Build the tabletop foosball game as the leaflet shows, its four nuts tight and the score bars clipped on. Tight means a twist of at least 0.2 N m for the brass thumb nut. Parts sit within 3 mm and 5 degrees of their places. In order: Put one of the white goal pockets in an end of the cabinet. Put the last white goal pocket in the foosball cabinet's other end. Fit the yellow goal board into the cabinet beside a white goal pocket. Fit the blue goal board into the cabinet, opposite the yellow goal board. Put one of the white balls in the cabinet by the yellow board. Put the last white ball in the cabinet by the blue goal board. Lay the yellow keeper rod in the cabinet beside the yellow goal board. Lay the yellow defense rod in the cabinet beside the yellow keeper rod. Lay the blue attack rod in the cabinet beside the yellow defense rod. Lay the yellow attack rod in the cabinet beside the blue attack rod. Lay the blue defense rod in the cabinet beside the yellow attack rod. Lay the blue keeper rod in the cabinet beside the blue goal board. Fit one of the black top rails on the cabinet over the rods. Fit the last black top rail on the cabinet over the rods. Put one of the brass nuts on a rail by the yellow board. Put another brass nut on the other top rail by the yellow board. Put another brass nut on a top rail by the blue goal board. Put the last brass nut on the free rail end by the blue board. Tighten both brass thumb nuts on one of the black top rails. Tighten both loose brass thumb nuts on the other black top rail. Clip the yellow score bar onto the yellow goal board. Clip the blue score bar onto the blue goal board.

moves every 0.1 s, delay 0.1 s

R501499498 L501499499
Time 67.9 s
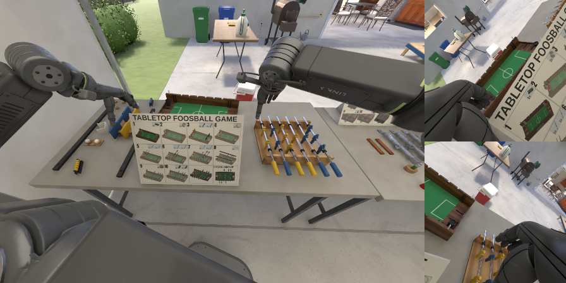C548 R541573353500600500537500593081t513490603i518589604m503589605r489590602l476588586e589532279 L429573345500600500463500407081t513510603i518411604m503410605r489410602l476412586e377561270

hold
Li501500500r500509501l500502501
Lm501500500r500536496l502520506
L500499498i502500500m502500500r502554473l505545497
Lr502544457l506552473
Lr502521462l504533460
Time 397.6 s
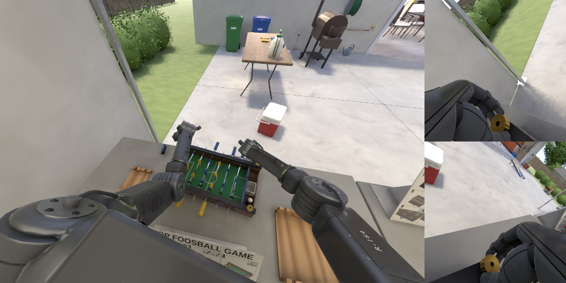C548 R561662354501600500595499530019t512522605i521554606m505553605r491536547l482535543e564591281 L455662393500600500572500431021t512479604i520446606m505446605r491464547l482465543e464614300

R500497499500464501500t500498500i500502500m500502500 L500496498500482500500t500502500i500497500m500497500
R500498499500451501500t500497500m500502500e549495484 L500497498500485500500i500497500m500497500
R500499498500441500500t500493500i500509499m500507500r500499502l500499502 L501498498500489500500t501507500i500492500m500493500r500500501l500501502
R500499497500437500500t500492500i499510499m500510500r500499503l500499503 L501499498500491500500t501506500i500492500m500493500r500500503l501502503
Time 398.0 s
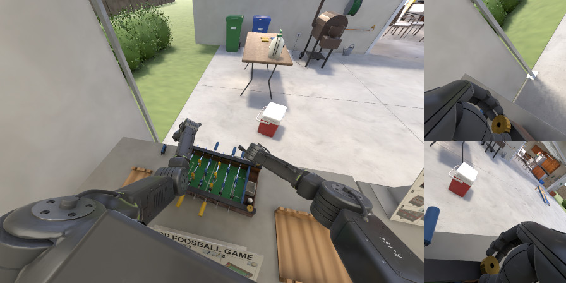C548 R561662355500600500576500565024t512519605i521557606m505556605r491536547l482535543e575591277 L455661393500600500584500446026t512481605i520442606m505442605r491464547l482465543e466611303

R500499497500436500500t501495500i499507499m500507500r500498506l501498505e542485484 L500498498500491500500t500504500m500494500r500501503l501502505
R501499498500436501500r500500504l500500503 L500499498500491500500t500501500r500502505l500500503
R501499498500440501500r500500502l500500503 L500499498500492500500r500501503l500500502
R501499498500445502500r500500502 L500499499500493500500r500499503l500500501
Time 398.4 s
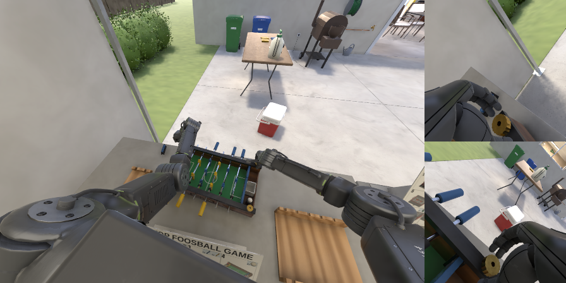C548 R560662354501600499514501599039t513513605i520565605m505564605r491534552l482534547e590587272 L455661393500600500589500455038t513486605i520435606m505435605r491466552l482466547e466608306

R501498499501450501500t500501500 L500499499500493500500r500500502l500500501
R501497502501455501500 L500500499500493500500l500500501
R501497503502457500500r500500502l501500501 L500501499500493500500l500500501
R500498502501455501500 L500501499500493500500r500500501
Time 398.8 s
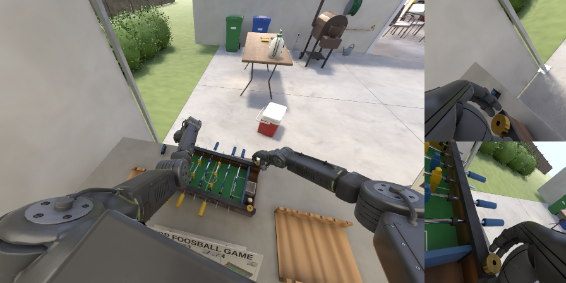C548 R561663354501600499459502591038t513514605i520565605m505564605r491534554l481534549e593581272 L455662393500600500592500462039t513486605i520435606m505435605r491466554l481467549e467606308

R500500499501452501500 L500501498500493500500r500500501l501500501
R498500497501461502500l500499501 L500500498500494500500
hold
hold
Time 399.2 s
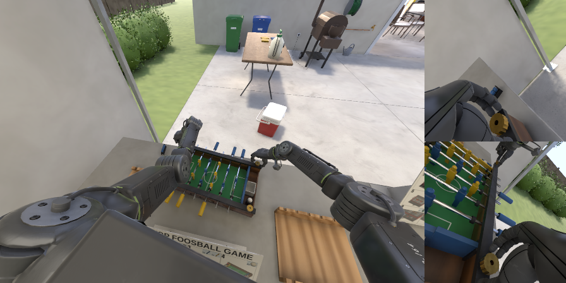C548 R561663355501600500422501563038t513514605i520565605m505564605r491534555l482533550e585588274 L455662393500600500595500469039t513486605i520435606m505435605r491466555l482467550e467603310

hold
hold
R500499498500500500500
hold
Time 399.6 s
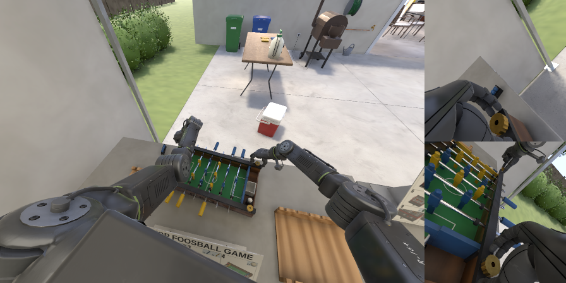C548 R560663354500600500419500559038t513514605i520565605m505564605r491534555l482533550e583589275 L455662393500600500595500470039t513486605i520435606m505435605r491466555l482467550e467603311

hold
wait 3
R501499497
L499499498
hold
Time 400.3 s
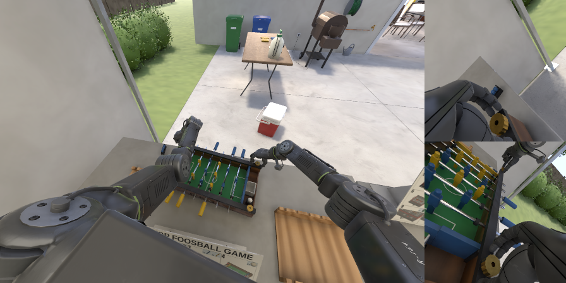C548 R560663354500600500419500559038t513514605i520565605m505564605r491534555l482533550e583589275 L455662393500600500595500470039t513486605i520435606m505435605r491466555l482467550e467603311

hold
hold
R499498498500501500500t500503500i500498500m500498500 L500498498500502500500t500497500i500503500m500502500
R498498499500503500500t500505500i500495500m500495500 L499498497500503500500t500495500i500506500m500505500
R498498499500504500500t500506500i500495500 L500498497500504500500t500495500m500505500
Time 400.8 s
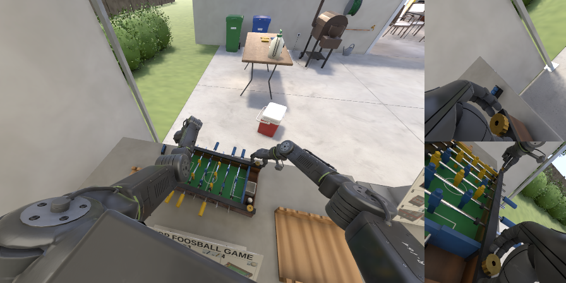C548 R561663354500600500419500559037t513515605i520565605m505564605r491534555l482533550e583589275 L455662393500600500595500469038t513486605i520436606m505436605r491466555l482467550e467603311

R499498499501504500500t500505500i500495500m500495500 L500499497500504500500t500495500i500506500m500505500
R500499499501504500500t500505500i500495500m500495500 L500499498500504500500t500495500i500506500m500505500
R500499498500505500500t500501500i500495500m500495500 L500499498500505500500t500496500i500506500m500505500
R500499498500506500500i500495500m500495500 L500499499501506500500t500495500i500506500m500505500
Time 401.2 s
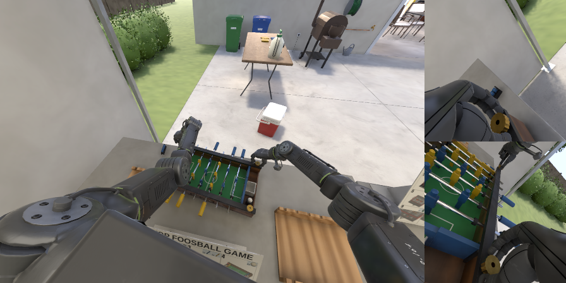C548 R560663354500600500422500563025t513520605i520558605m505558605r491534555l482533550e585589274 L455662393500600499594500465025t513480605i520443606m505442605r491466555l482467550e467605309

R500498498500509500500i500495500m500495500 L500499499501507500500t500495500i499501500m500505500
R500498499500519500500i500495500m500495500e514490497 L500499499500508500500t500497499i499503499m500502499
R500498499500531500500t500503499i500499499m500499499 L500499498500508500500t500492497i499505498m500503498r500500499l500500499
R501499498500538500500t500509498i499498499m500497498r500500499l501500499 L500499498500508500500t501489497i499507498m500504498r500500497l500500498
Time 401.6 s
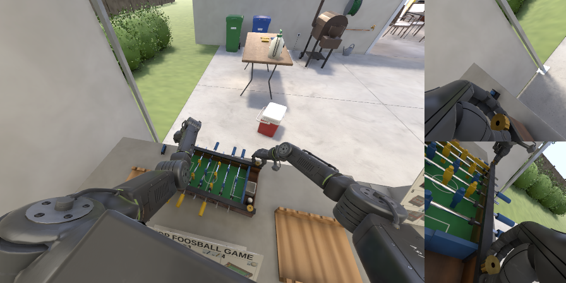C548 R560663355500600500429500570021t513520605i520553606m505553606r491534555l482533550e587588273 L455662393500600500591500458020t513478605i520445606m505445606r491466555l482467550e467607307

R500499496500540500500t501515496i499495498m500495497r500500497l501500498e511473505 L500499498500508500500t500489497
R499499496500539501500t501517496i498492498m500492497e505483504 L500499498500508500500t500489497i499507498m500505498l501500498
R498499496500545501500t501515496l501500498e501500498 L500499499500509500500t499489497r500500498l501499498
R498499497501554501500m500491496r500500498l501500498e495516496 L500499498500510500500r500500498
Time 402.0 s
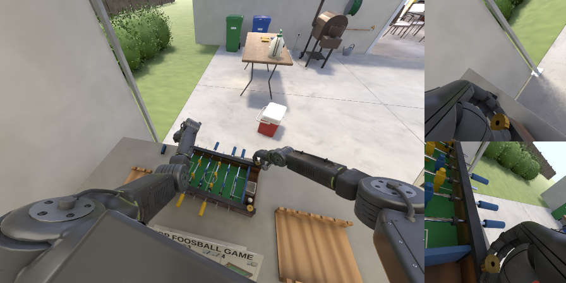C548 R561663354501600499465502593018t512523604i520554605m505554605r491534553l482533549e592579274 L455662393500600499587500450018t514477604i520446606m505445605r491466553l482467548e466609305

R499499498502562500500t503513496i499491497m500490496r500500498 L500499499501510500500r500500498l500500498
R500498499502566499500t504512497r500500498l500500498 L500499498501510500500t500488497r500500498l500500498
R500498498502568499500r500500498l500500498e462521512 L500499498501511500500r500500498
R500499498501568499500 L500499498500511500500r500499498l500500498
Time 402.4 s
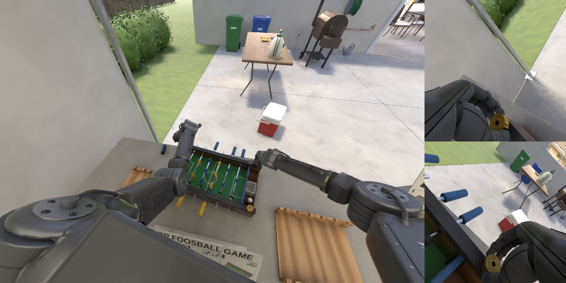C548 R560662354500600499526501597018t512524604i520553605m506555606r492534551l483533546e589584273 L455662393500600500581500441018t513477604i520447605m505445605r492466550l482466545e465612302

R500499497501568499500t503514496r500501498l500500498 L500499498500511500500
R500499497500568500500 L500499498500510500500i499507498m500506498r500499498l500499499
R499499496500554500500 L500499498500508500500t500488497i499508498
R499499496499533500500i499494499m499493497r500501498l500501499 Lt500486496m500507498r500499499
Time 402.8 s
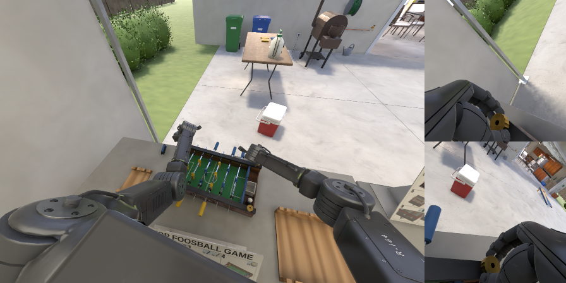C548 R561663355500600501585500553018t512522605i520552605m506553605r492535549l482533544e574590279 L455662393500600500573500432018t513476604i520446605m505445605r492465548l482466543e464614300

hold
R499499496
hold
Rt503511497i498495498m500493497r500501499l500501500
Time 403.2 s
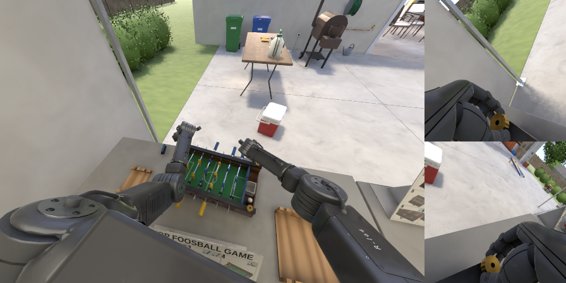C548 R561663354500600500596500527018t513522604i520552606m505554605r492535547l482534543e564590281 L455662393500600500570500429018t513476604i521447606m505445605r492464547l482465543e463614299

Rt501506499i499497499m500496499r500501500 Lt500491497i499506498m500505498
R499498497500498500500t500501500i500499500m500499500r500499500l501500500 L500498498500498500500t500498500i500501500m500501500
R499498497500494500500t499499500i501500500m500501500r500499500l500499500 L500498499500494500500t500501500i500499500m500499500
R500497497500486500500t499498500i500501500e518497498 L500497499500486500500t500501500i500498500m500498500
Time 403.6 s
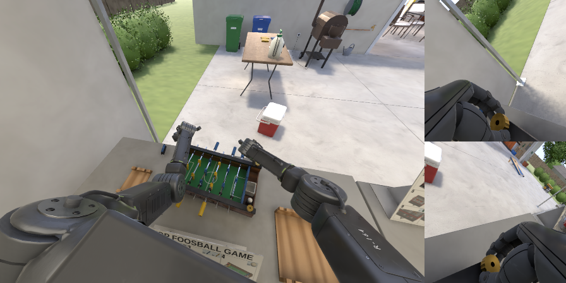C548 R561663354500600500596500527019t514522605i520554606m505554606r492536547l482535543e564590281 L455662392500600500570500429019t513477604i521446606m506445605r492464547l482465543e463614299

R500497498500476500500t499498500m500501500 L500497498500482500500t500502500i500498500m500498500
R500497499500461500500t499497500i499501500m500502500 L500496498500482500500t500502500i500497500m500497500
R500499498500448500500t500494500i500508499m500507499r500500501l501500501 L501497498500486500500t500506500i500492500m500494500r500500501l500500501
R501499498500440500500t500493500i500512499m500509499r500499503l501500502e551489483 L501497498500489500500t500507500i499491500m500493500r500501504l500500503
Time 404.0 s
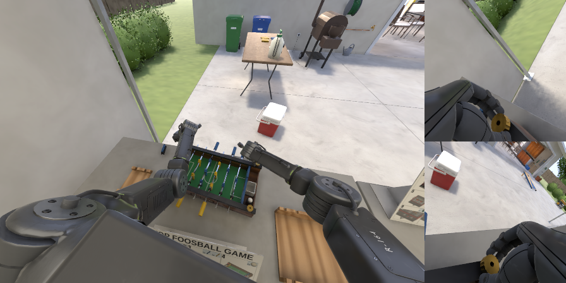C548 R560662354500600500587500549024t513520605i520556606m505556606r492535547l481534543e572590279 L455662392500600500581500442024t513479605i521444606m506442606r492464547l482465543e465612302

R501499498500436501500t500495500i500508499r500499506l501499505 L501498498500491500500r500501503l500501503
R500499498499435501500t500498500m500503500 L500498498500491500500r500501505l501502504
R500499498499436501500i499499500e529480492 L500499499500492500500r500501504l500501503
R500499498500441501500r500500502 L500499499500492500500i500500499r500501504
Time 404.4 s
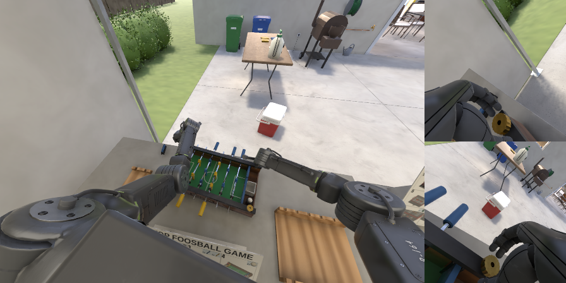C548 R560662354501600499536500593039t513514605i520566605m505565605r492534552l482533547e588586274 L455662392500600500588500452038t513486605i520435606m506436606r492465551l482466546e466609305

R501498499501447501500i500499500r500500502l500500502 L500499499500493500500r500500502l500500501
R502498500501454501500 L499500499500493500500r500500501l500500501
R503497501502460501500 L499500498500493500500
R502497503502462501500r500500501 L499500499500493500500
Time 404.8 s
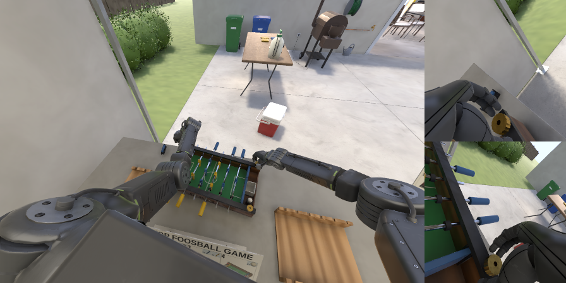C548 R560663353501600498474502597038t513514605i520564605m505565605r492534555l482532549e592579274 L455662393500600500591500459038t513486605i520435605m506435606r492466555l482467549e467607307

R500498502501457501500 L500500499500493500500l501501501
R500500500500452501500 L500500498500493501500
R498501497501460502500
R497501496501475502500 L500499499500497500500
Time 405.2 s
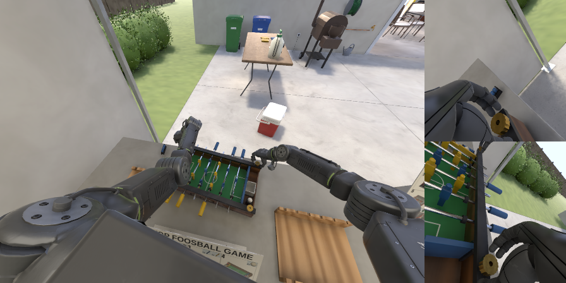C548 R561662355502600499434502575038t513514605i520564605m505565605r492534555l482533550e588585274 L455662393500600499594500467039t513486605i520435605m506435606r492466555l482467550e467604310

hold
hold
hold
hold
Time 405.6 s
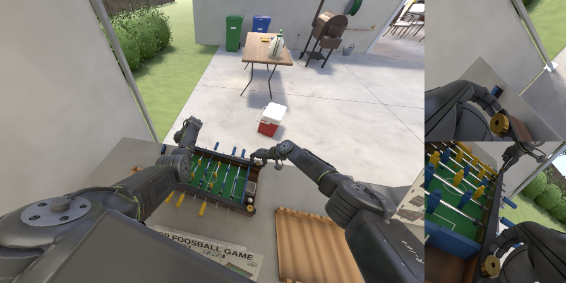C548 R560663354500600500419500559038t513514605i520564605m505565605r492534555l482533550e583588275 L455662393500600499595500469039t513486605i520435605m506435606r492466555l482468550e467603310

R500498499501501500500t500505500i500496500m501496500 L500499498500501500500t500495500i500504501m500505500
R500498499501503500500i500495500m501495500 L499499497500503500500m500506500
R500498498500504500500t500505500m500495500 L499499497500504500500t500495500i500505500m500506500
R500499497500505500500t500505500i500495500m500495500 L499499497501504500500t500496500i500506500m500506500
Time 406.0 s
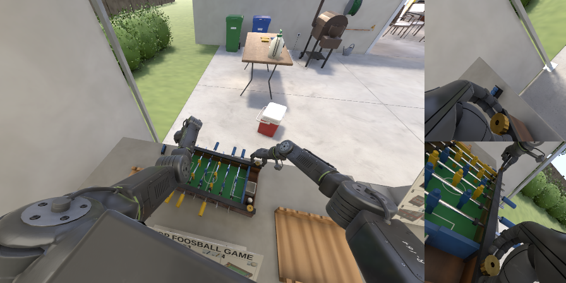C548 R560663355500600500420500560032t513517605i520561605m506562605r492534555l482533550e583588275 L455662393500600499595500468032t513483605i520438606m506439606r492466555l482468550e467604310

R500499497500504500500t500505500i500496500m500495500 L499499498501504500500t500496500i500506500m500506500
R500499498500505500500t500505500i500496500m500495500 L500499499500505500500t500496500i500506500m500506500
R500498498500506500500t499500500i500495500m500495500 L500499499500506500500t500495500i500506500m500506500
R500498499500509500500m500499500 L500499499500507500500t500495500i500502500m500501500
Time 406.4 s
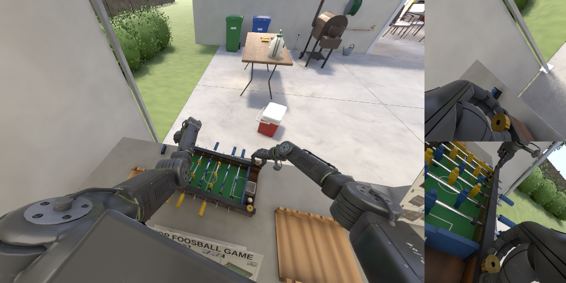C548 R560663355500600500424500564022t513522605i520556605m505556606r492534555l482533550e585588274 L455662393500600500593500463021t513479605i520445606m506446606r492466555l482468550e467606309

R500499499500519500500t500502499i500499500 L501499498500508500500t500495499i499503499m500504498
R501499499500531499500t501509498i499499499m500497498r500500499 L501499498500508500500t500489497i499505498m499506497r500500498l500499498
R501499499500538500500t502514497i499497499m500494498r500500497l500500498 L501499498500508500500t501485495i499508497m499508496l501500498
R499499497501539501500t502517495i499493498m499492497l501500498e512476504 L500499499501508500500i499509497r500500497l501500498
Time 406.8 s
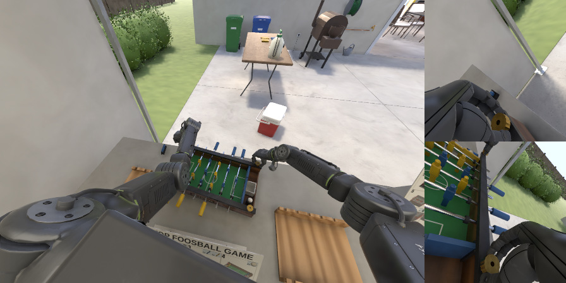C548 R561663355502600499441502580019t512522604i520555605m506554605r492534555l482533550e589586273 L455662392500600499589500455019t513477605i520445606m505447606r492466554l482467549e467608307

R497499496501539502500i499492498m499494498 L500499499501509500500l501500498
R497499496500544501500r500500498l501501498 L500499499500509500500t500487496r500500498l500500498
R498499498501552501500t504514496m500494498r500500498 L500499499500510500500t500491497i499506498m500505498r500500498l500500498
R498499499501560500500m500492497r500500498l500500498 L500499499500510500500t500490497i499507498r500500498l500500498
